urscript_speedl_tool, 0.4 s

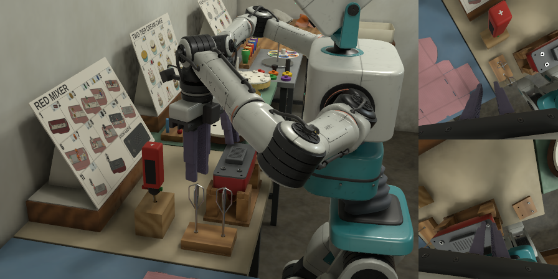R 72 583 1297, 15 98 -14, 69 0 73, 14. L -20 502 945, 0 100 0, 55 0 83, 30. Base. Camera 1549, 1 41 91, 100 -1 0

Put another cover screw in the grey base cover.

speedl(in_tool([0.001, 0.019, -0.033, 0.00, 0.01, 0.01]), a=5) # right
rq_move(227) # right
speedl(in_tool([0.000, 0.000, 0.000, 0.00, 0.00, 0.00]), a=5) # left
rq_move(195) # left
set_base([0.000, 0.000, 0.000])
